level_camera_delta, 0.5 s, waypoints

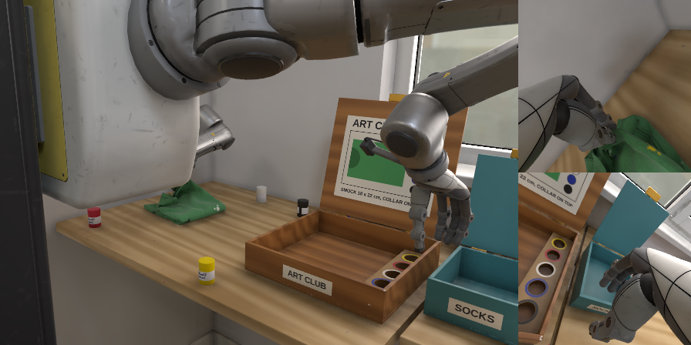R 308 298 729, 0 100 0, 82 0 57, 56, tips 13 15 134, 25 87 135, 6 87 135, -11 87 132. L -238 379 1408, -13 99 -6, 63 4 -77, 0, tips 17 -40 136, 25 -54 135, 7 -54 136, -11 -52 131. Base. Camera 471, 1 25 97, 100 -2 0

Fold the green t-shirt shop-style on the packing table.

R500500500500500500501t500500500i500500500m500500500r500500500 L499507514493519493501t502485495i498508497m500505498r500500500 B500500500
